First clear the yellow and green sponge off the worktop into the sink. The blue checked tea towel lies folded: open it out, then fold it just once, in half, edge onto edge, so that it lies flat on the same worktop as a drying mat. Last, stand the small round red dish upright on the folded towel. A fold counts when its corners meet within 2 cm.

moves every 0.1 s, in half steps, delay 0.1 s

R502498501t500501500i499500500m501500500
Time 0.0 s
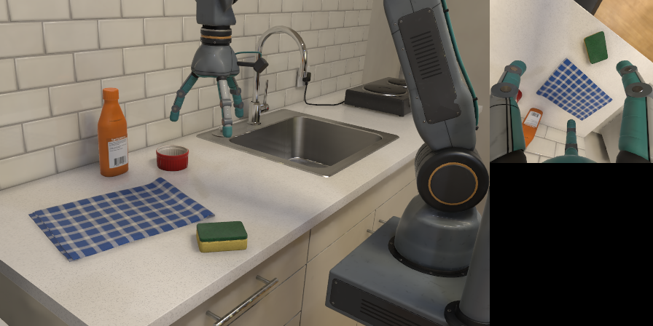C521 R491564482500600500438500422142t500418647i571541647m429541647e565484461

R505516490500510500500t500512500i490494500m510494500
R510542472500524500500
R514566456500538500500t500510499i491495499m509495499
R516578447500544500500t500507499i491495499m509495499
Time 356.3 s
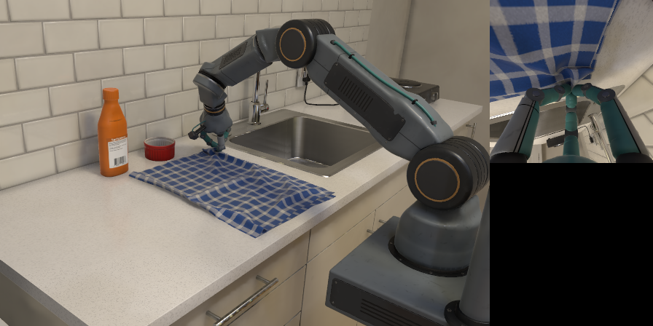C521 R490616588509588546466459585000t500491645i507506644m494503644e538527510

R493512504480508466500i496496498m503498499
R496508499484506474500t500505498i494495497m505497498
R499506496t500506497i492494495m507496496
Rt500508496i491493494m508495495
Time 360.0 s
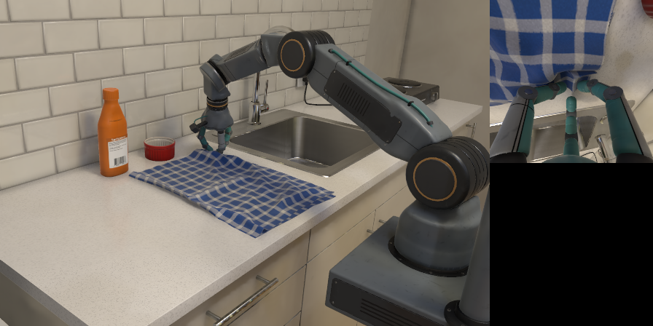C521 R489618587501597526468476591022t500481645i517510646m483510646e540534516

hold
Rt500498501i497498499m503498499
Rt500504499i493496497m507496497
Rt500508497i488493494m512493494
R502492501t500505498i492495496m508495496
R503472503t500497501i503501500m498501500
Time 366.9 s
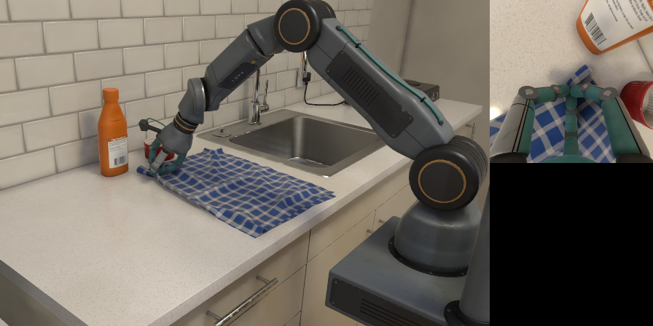C521 R451617539450586512521498598001t500488641i506503640m494503641e536517496

Rm504498499
Rt500500501i498500500m502499500
Rt500499502i501502502m500501501
Rt500497502i502502502m498502501
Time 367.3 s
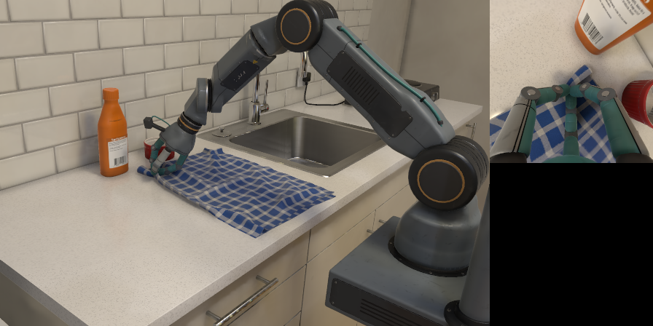C521 R452617540446584508521504598001t500489643i506502641m493503642e537517498

Rt500497502i502502502m498502502
Ri502502502
Rm498501502
Ri502501502
Rt500499501i502501501
Rm499501501
Rt500501500i499500500m501500500
R502500499t500506498i493496497m506496497
Rt500510495i488493493m512493493
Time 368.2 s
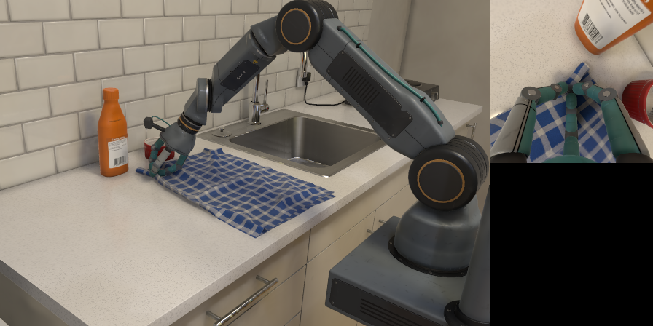C521 R452617540446584508521504598008t500486646i509505645m490506646e537517498

Rt500511495i487493492m513492492
Ri490495494
hold
R501498498t500508496m511493493
R498490492
R491484484i491496495
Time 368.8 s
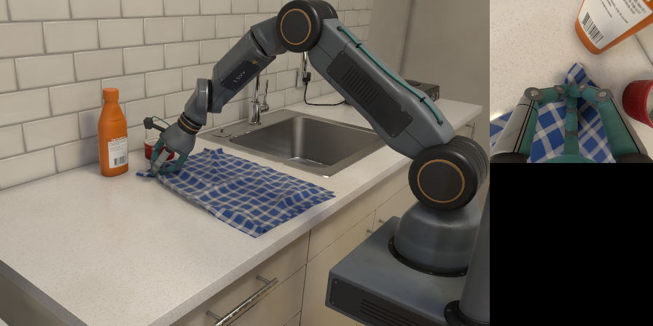C521 R452618540446584508521504598000t500490644i504501642m494504644e537517498

R485480477503500497500m512493493
R482482474507500496500
R479488471510500493500t500509496
R479492471514500490500
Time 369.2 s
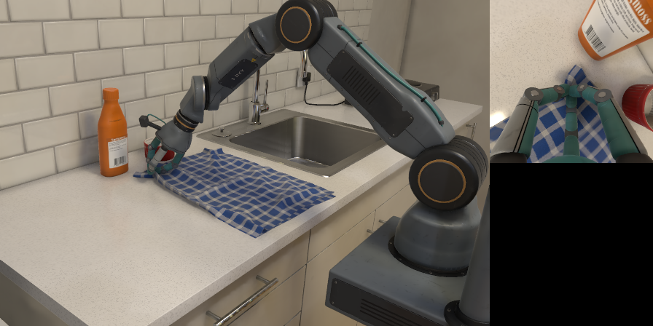C521 R449615536448585510521502598000t500490644i504500643m494504644e535516494

R478496469515500487500i490496494
R479496473516500489500
R488496481510500493500m513492492
hold
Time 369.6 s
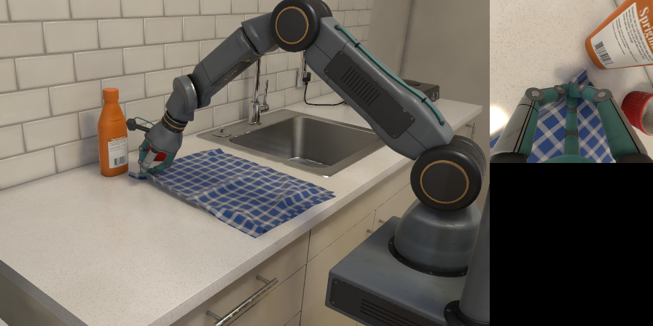C521 R446615532453587516521493597000t500490645i504500642m494504644e533516490

Rt500510495
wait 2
Ri490496494
hold
R496500495
R489502484
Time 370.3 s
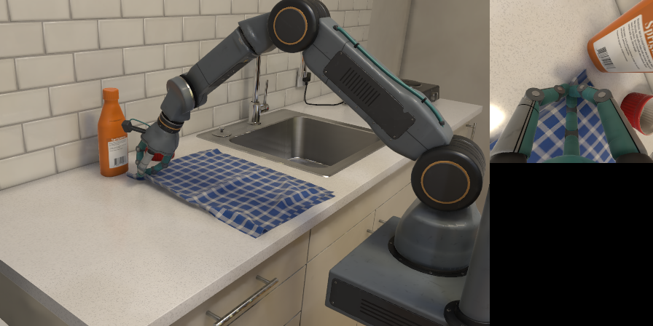C521 R445614531454587518521491597000t500490645i504500643m494504645e532516488

R482504476505500496500
R481506472510500493500
R481510472519500486500
R484514474527500479500
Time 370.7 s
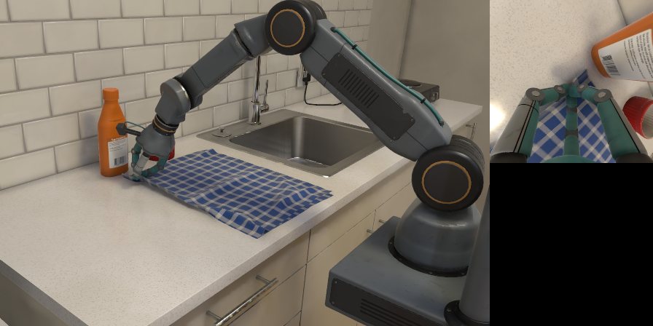C521 R442615528456588520521488597000t500490645i503500643m494504645e530517486

R486510481527500479500
hold
hold
hold
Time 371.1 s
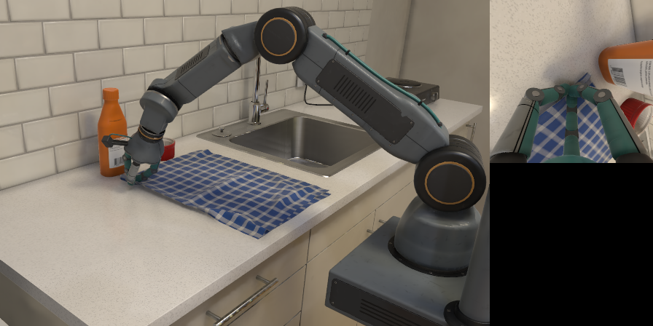C521 R440617524466588532518473595000t500490645i504500642m494505645e525521480

hold
hold
hold
R502500499
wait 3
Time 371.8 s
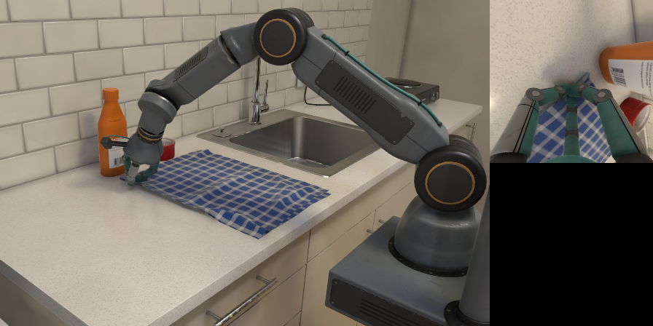C521 R440618524466588533518472594000t500490645i504500642m494505645e524521480

R499500498m512492492
Rt500504497i496500498m506495496
R499500498t500495500i507506502m495502500
Rt500489501i514510504m488506502
R502498499t500490502i513510504m488506502
R501494498i509506503m492504502
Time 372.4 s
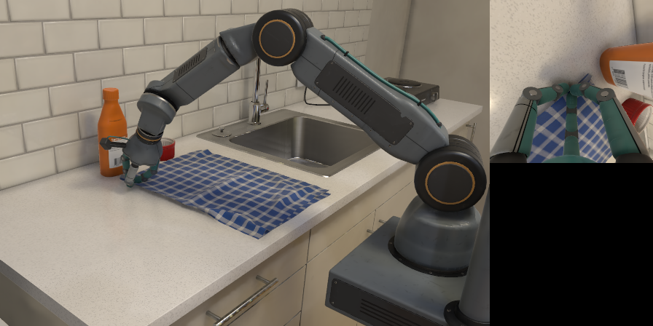C521 R440618524466588533518472594008t500486645i509505644m490506645e524521480

R502478493t500489502i508505501m493504501
R505460482t500488501
R520448463496498495500t500482500i513507500m487507500
R537448443493494490500t500489500
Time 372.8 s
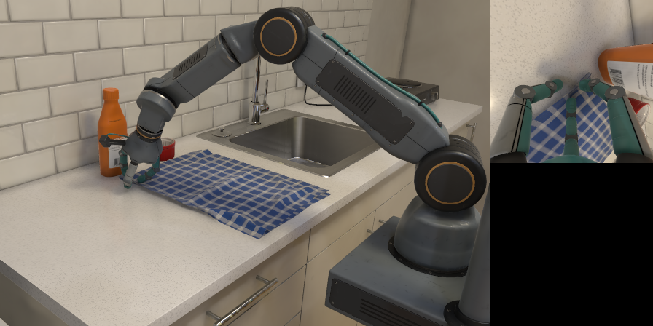C521 R440615523466588533519472594032t500474647i520512647m480512647e525520479

R558458422486490481500t500495500
R573466409483488478500
R580472399480486475500
R584474398479486473500
